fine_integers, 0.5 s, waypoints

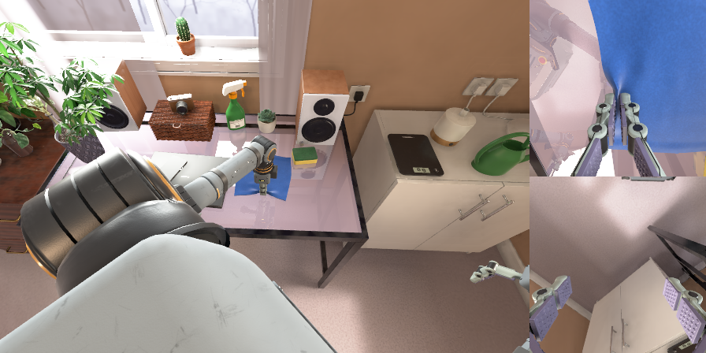R 532 -216 1015, 0 0 -100, 0 100 0, 106. L 434 421 812, 1 0 -100, 75 66 1, 4. Camera 105 55 1592, 39 43 -82, 73 -68 0
53232,-21575,101488,-11,-31382,30,10596,43399,42060,81187,12997,28525,105,391

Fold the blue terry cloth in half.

53189,-21587,101528,-13,-31404,13,10597,38608,37947,82569,12828,28634,34,0
